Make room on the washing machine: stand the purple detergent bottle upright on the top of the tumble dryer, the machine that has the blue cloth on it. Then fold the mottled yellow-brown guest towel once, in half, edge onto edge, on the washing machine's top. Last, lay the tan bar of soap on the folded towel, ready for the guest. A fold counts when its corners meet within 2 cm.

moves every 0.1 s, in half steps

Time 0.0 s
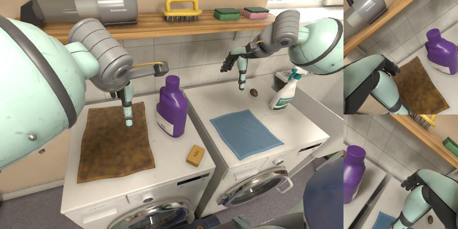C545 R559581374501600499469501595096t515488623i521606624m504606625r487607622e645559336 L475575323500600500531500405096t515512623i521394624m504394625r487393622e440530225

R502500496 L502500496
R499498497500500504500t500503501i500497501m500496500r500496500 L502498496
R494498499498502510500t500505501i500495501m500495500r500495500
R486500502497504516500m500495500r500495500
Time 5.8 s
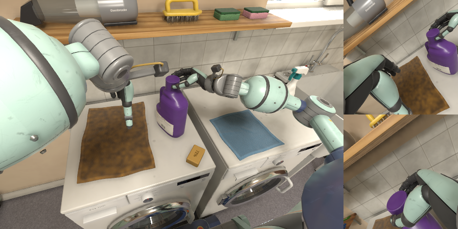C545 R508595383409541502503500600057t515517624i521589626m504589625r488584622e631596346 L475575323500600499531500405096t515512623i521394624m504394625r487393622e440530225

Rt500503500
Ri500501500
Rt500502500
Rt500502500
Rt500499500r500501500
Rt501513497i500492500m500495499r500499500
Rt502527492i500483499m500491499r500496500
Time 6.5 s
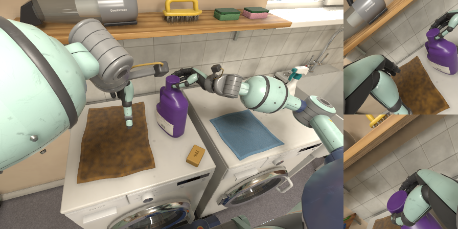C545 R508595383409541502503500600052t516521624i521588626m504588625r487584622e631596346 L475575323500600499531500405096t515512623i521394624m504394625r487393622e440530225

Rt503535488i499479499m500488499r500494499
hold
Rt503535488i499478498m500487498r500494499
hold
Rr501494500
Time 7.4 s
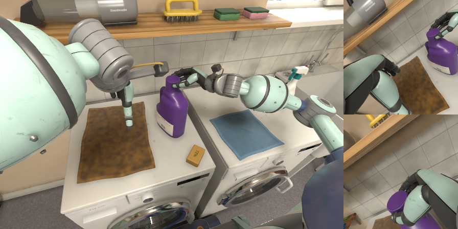C545 R508595383409541502503501600050t515521624i520586626m503587625r487583622e631596346 L475575323500600499531500405096t515512623i521394624m504394625r487393622e440530225

R516462508502502501500
R530458516502506501500
R551468528502510501500
R571478542502516501500e535490490
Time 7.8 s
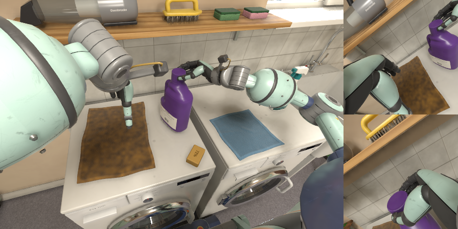C545 R515589389409541507508500600050t514521624i520586626m503587625r487583622e635593345 L475575323500600499531499405096t515512623i521394624m504394625r487393622e440530225

R585490555502518501500
R589492561502520501500
R592496562500522500500
R591494560500522500500
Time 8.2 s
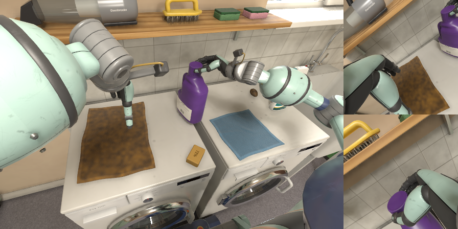C545 R534588403411541521523500597050t514521624i520586626m503587625r487583622e646592341 L475575323500600499531499405096t515512623i521394624m504394625r487393622e440530225

R591494560500522500500
R590494559502522501500
R590494562502522501500
R590494562502522501500
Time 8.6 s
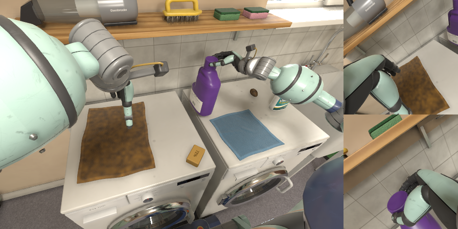C545 R553589417415541534537500593050t514521624i520586626m503587625r487583622e654592337 L475575323500600499531499405096t515512623i521394624m504394625r487393622e440530225

R584494556502520501500e509498495
R573494547500518500500t506536487m501488499r500494499e503494499
R556500532500512500500
R532508517502508501500
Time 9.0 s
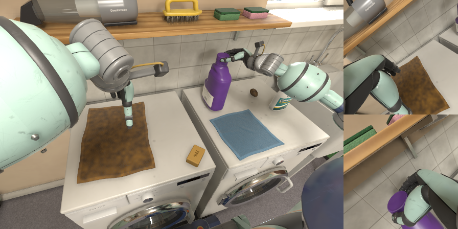C545 R567590427420541543547500588050t514521624i520586626m503587625r487583621e658592335 L475575323500600499531499405096t515512623i521394624m504394625r487393622e440530225

R514510504
R503502497
hold
R501492494500500500500
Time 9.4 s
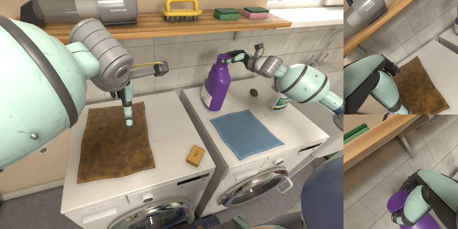C545 R567591428420541544548500588050t515521624i520586626m503587625r487583621e659593334 L475575323500600499531499405096t515512623i521394624m504394625r487393622e440530225

L501498494
hold
R501502494
R501510494
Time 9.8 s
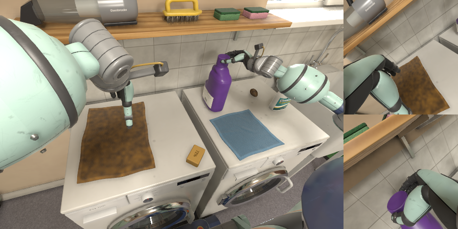C545 R567592428420541544548500588050t515521624i520586626m503587625r487583621e659593334 L475575323500600499531499405096t515512623i521394624m504394625r487393622e440530225

R501516494
R502512496
R502508496
hold
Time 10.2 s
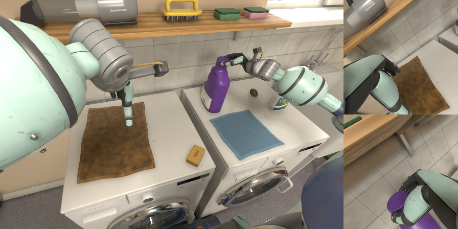C545 R567595428420541544548500588050t515521624i520586626m503587625r487583621e659594334 L475575323500600499531499405096t515512623i521394624m504394625r487393622e440530225

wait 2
Rt504534488i500480498r500495500
R500500496t502517496i500490500m500494500r500498500
Rt499500500i499500500m499500500r500501500
Rt500499500i500501500m500501500
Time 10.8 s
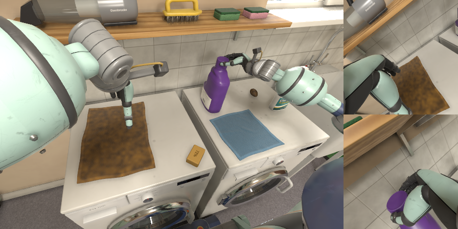C545 R567595428420541544548500588052t516520624i520587626m503587626r487583621e659594334 L475575323500600499531500405096t515512623i521394624m504394625r487393622e440530225

R503500495r500501500
Rt500500499i500501500m500501500r500501500
Rt500499500i500501500m500502500r500502500
Rt500495500i500505500m500505500r500505500
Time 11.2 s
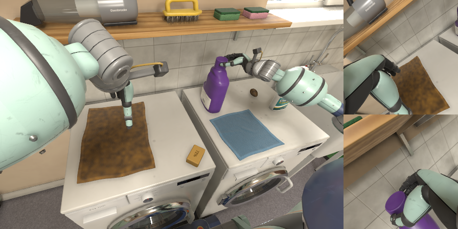C545 R567595428420541544548500588056t516518624i520589626m503589625r487585621e659595334 L475575323500600499531500405096t515512623i521394624m504394625r487393622e440530225

Rt499487500i500509500m500508500r500508500
Rt499485500i500509500m501508500r500508500
Ri500505500m501504500r500504500
Rt500495500i501500500m501500500
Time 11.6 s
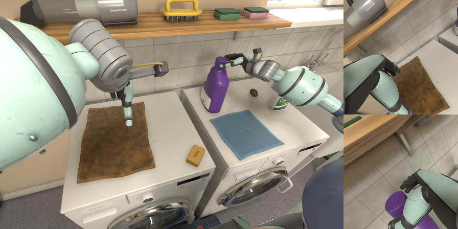C545 R567595428420541544548500588079t515504624i520599626m504597626r487593621e659595334 L475575323500600499531500405096t515512623i521394624m504394625r487393622e440530225

Ri501498500m500498500r501499500
Ri500498500m500498500
Ri500498500m500498500
Ri500497500m500497500
Rm500497500
Ri500497500m500497500
hold
Ri500498500
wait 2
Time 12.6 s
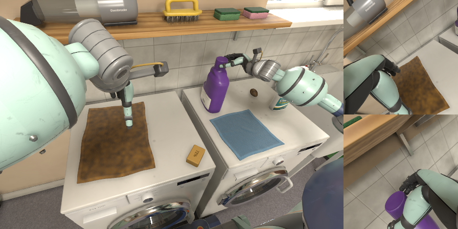C545 R567595428420541544548500588074t515502624i521592626m504592626r488592621e659595334 L475575323500600499531500405096t515512623i521394624m504394625r487393622e440530225

R514490489 Lt500498501i500502501m500502500r500502500
R532482479 Lt500495501i500505501m500506500r500506500
R555472466 Lt500492501i500508501m500509500r500509500
R562468452499498497500 Lt500490500i500509500m500510500r500510500
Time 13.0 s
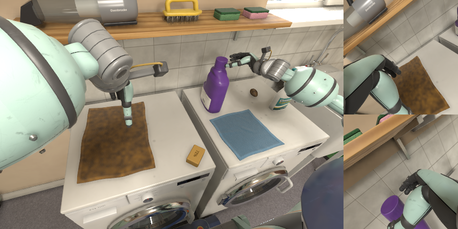C545 R575591424420541544548500588074t515502624i521592626m504592626r488592621e664593330 L475575323500600499531499405089t515505624i521402626m504401625r487401622e440530225

R539480430498494490500 Lt500490500i500510500m500510500r500510500
R500500414498490481500 Lt500490500i500510500m500510500r500510500
R461520414497486474500 Lt500490500i500510500m500511500r500511500
R436532420496484472500 Lt500489500i500511500m500511500r500511500
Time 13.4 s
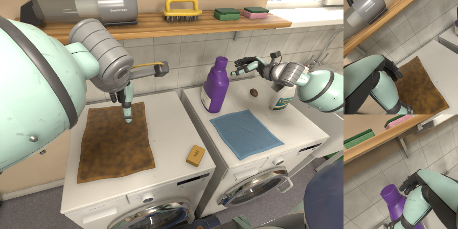C545 R573593407423552537541495591074t515502624i521592626m504592626r488592621e671591324 L475575323500600499531500405063t515492624i521415625m504415625r488414622e440530225

R425538424495484473500e459496536 Lt500494500i500502500m500501500r500505500
R423540423497484474500e450496541 Lt501482498i500509499m500504499r500504500
R423538423497484472500e444496545 Lt500499500i500502500m500503500
R423540423497484472500 L500502496t500497500i500503500m500503500
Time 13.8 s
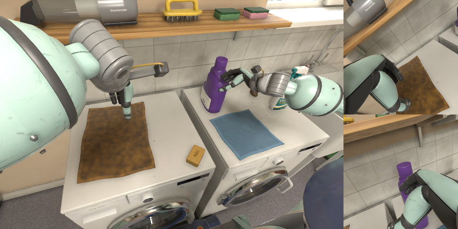C545 R558602391432567528529491595074t515502624i521592626m504592626r488592621e664589330 L475575323500600499531499405046t516482624i521422625m504420625r488420622e440530225

R423538423497486474500 L490510493t499506501i500498501m500501501
R423540423495486473500 L478526490i500499500
R423538425495486473500 L460546486500502500500m500501500
R421538424496484472500 L447562482
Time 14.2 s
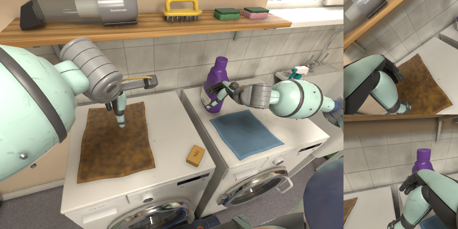C545 R542611376443580519518489598074t515502624i521592626m504592626r488592621e650588339 L469582321500600499530499405050t515486625i521420625m504420626r488420622e436534223

R422538422497484474500 L438574478500504500500
R422538422497484474500 L432580475
R422540422497486474500 L430584474500502500500
R422540422496486472500 L430584474502502501500
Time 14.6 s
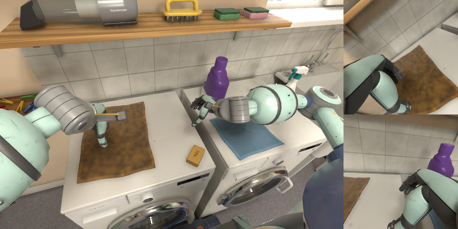C545 R526620360458590512505489599074t515502624i521592626m504592626r488592621e629587346 L455599317500600500528500404050t515486625i521420625m504421625r488420622e426550217

R422540422496484472500 L430584474502504501500
R423538423497484474500 L429584474
R423540423497486474500 L428584471500502500500e477600483
R423542423497486474500 L428584469500502500500e485608480
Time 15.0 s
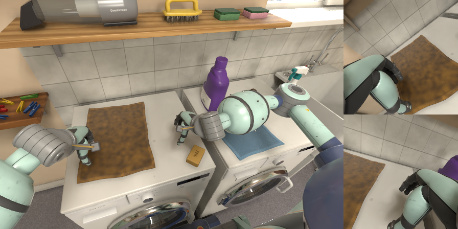C545 R511628344476597506492492599074t515502624i521592626m504592626r488592621e604586348 L441617313500600500525500403050t515486625i521420625m504421625r488420622e419575210

R422540422495486473500 L430584470e494612484
R423540423495486473500 L432584471500502500500e505598480
R427536429496486476500 L436578471500504500500e511564481
R439534437497486479500 L448570474e509536485
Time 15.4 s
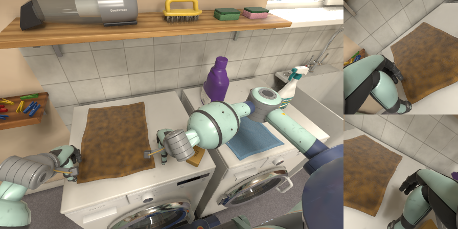C545 R496637329494600501481498598074t515502624i521592626m504592626r488592621e579587342 L427634308500600500523500403050t515486625i521420625m504421625r488420622e421605203

R454522452498490486500 L464546483e503512497
R471516467500494491500 L476532489e498496504
R486508483500498496500 L490516493e493482510
L500504496500502500500
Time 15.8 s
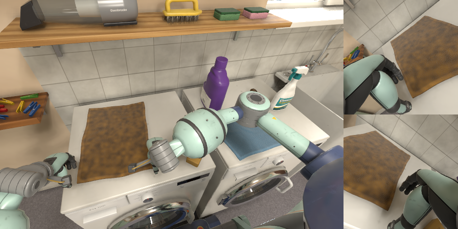C545 R490640323500600500478500597074t515502624i521592626m504592626r488592621e569587337 L422640307500600500523500403050t515486625i521420625m504421625r488420622e424612201

hold
hold
hold
L503496495
R496506498t500504500i500498500m500497500r500496500 L505502498
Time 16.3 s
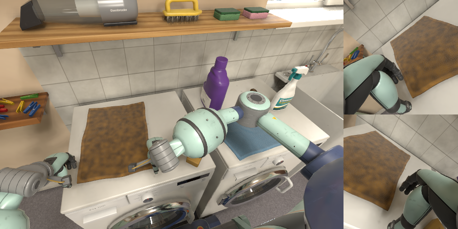C545 R490640323500600500478500597074t515502624i521592626m504591626r488592621e569587337 L422640307500600500523500403050t515486625i521420625m504421625r488420622e424612201

R489516504t500508500i500495500m500493500r500493500 L509514504
R482530509t500510500i500492500m500490500r500490500 L514528513
R478538514t500505500i500490500m500495500r500495500 L516536518
R475542515t500504500i500497500m500495500r500495500 L513538515500500500500e471384533
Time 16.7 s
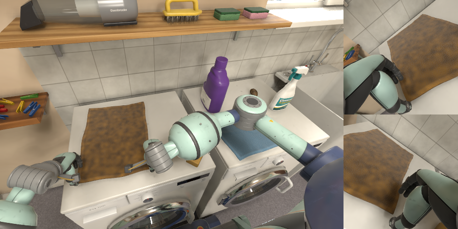C545 R486647326500600500478500597056t515511624i521582626m504583626r488583621e567590336 L424647311500600500523500403050t515486625i521420625m504421625r488420622e422608203

R478540514t500503500i500497500m500497500 L508536510e473356540
R482536509t500505500i500498499e495538496 L508532506500500500500e477358551
R489528506t500499500i500500499e500544496 L506522501e487380551
R494522504t500501500i500499500m500499500e503540497 L505520494e492402545
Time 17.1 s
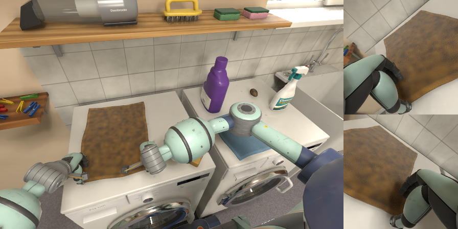C545 R483654328500600500477500597052t515514624i521581625m504580626r488581621e565596334 L426654315500600500523500403050t515486625i521420625m504421625r488420622e418590208

R498520499e503528499 L502518490e494422546
R499520497t500501500e503520499 L500518487e497438540
R501518498i500499500 L498518486
R502518496 L497516488
